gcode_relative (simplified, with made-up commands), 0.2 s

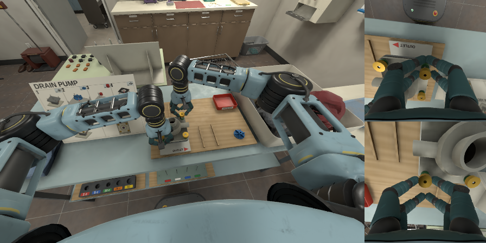R 504 -63 130, 0 0 -100, -10 99 0, 21, tips 19 -19 131, 19 19 131, -19 7 127, -19 -7 127. L 364 37 130, 0 0 -100, -10 99 0, 0, tips 19 7 128, 19 -5 127, -19 -18 131, -19 18 131. Base. Head -9 54. Camera 126 -11 582, 57 -9 -82, -15 -99 0

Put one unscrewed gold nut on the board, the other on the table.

T1 G91 G1 X0.1 Y0.0 Z5.5 A0.0 B0.0 C0.0 S6.2
T2 G91 G1 X0.1 Y0.0 Z5.5
